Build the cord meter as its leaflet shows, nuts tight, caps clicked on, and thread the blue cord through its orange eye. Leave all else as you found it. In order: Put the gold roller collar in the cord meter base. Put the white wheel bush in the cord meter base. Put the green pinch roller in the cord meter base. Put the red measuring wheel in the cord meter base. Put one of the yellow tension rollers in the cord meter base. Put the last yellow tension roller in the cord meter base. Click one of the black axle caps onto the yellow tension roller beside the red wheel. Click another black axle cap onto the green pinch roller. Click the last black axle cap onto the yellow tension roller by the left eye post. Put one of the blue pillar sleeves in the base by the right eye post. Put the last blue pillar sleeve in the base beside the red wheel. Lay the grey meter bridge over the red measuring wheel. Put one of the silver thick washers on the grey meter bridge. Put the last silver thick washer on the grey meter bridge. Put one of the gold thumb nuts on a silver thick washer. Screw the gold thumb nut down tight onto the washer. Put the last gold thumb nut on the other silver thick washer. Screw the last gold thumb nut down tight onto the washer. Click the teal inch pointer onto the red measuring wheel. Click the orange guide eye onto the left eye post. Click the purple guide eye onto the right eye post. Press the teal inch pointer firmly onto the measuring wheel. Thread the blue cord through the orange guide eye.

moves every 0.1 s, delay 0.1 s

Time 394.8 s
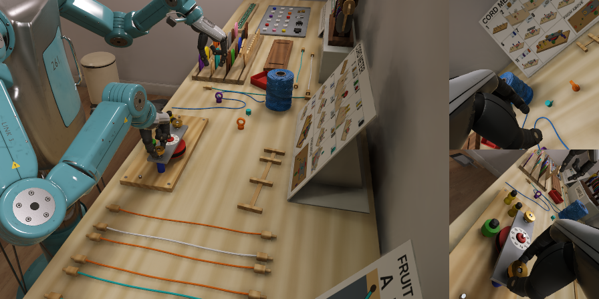C536 R456639441500600500541500591013t515527624i515564625m506545562e424605353 L489617526500600500401500511017t515475624i515431626m507456574e409603560

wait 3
Rt501509498i502491498m500500501
Rt500499500i500501500m500500502
Rt499495500i500505500m500500503
Rt495496500i504504500
Rt489500500i511500500m500500502
Rt485505500i514495500m500499502
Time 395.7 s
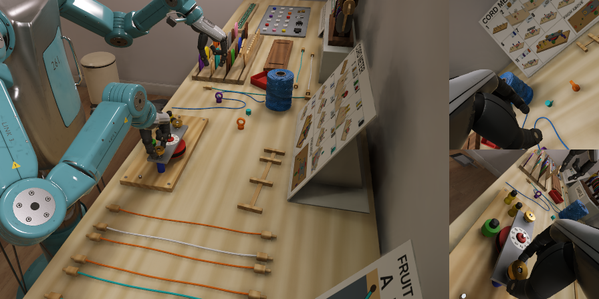C536 R456639441500600500541500591019t512523624i518569625m506545565e424605353 L489617526500600500401500511017t515475624i515431626m507456574e410603560

Rt487508500i512492500
Rt495509500i505492499m500500502
Rt504511499i498490498
Rt509512499i493488497
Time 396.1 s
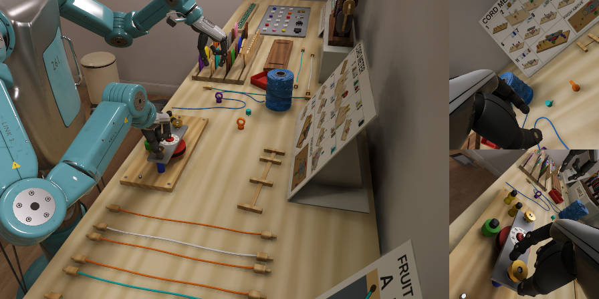C536 R456639441500600500541500591008t498530624i532561625m506544567e424605353 L489617526500600500401500511017t515475624i515431626m507456574e410603560

Rt511507500i494491498
hold
Rt510507499i494492497m500500501
Rt511507498i494492496
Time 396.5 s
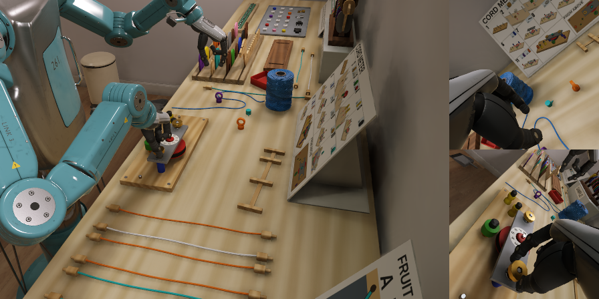C536 R457639441500600500541500591005t502532625i528559626m506544568e424605353 L489617526500600500401500511017t515475624i515431626m507456574e410603560

Rt511508498i493492496
Rt512509497i494492496
Rt512510497i494491496
Rt511511497i495490497
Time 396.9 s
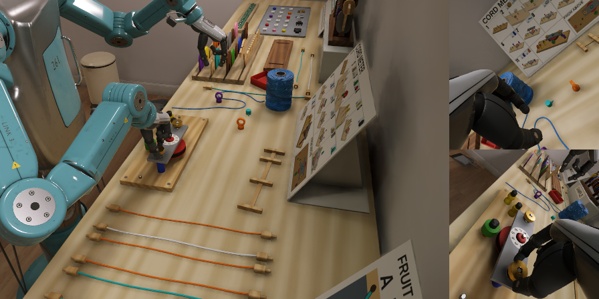C536 R456639441500600500541500591010t507528625i522563625m506544569e424605353 L489617526500600500401500511017t515475624i515431626m507456574e410603560

Rt510512497i496489497
Rt504500500i496500500
Rt502497499i498503499
Rt501496499i499504499
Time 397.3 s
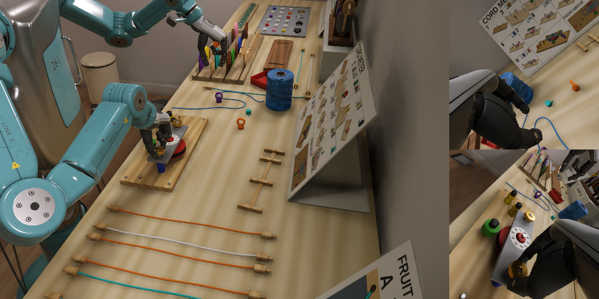C536 R456639441500600500541500591014t514526625i515565626m506544569e424605353 L489617526500600500401500511017t515475624i515431626m507456574e410603560

Rt498497500i502503500
Rt492500500i508500500
Rt486504500i513496500
Rt485508500i514493500
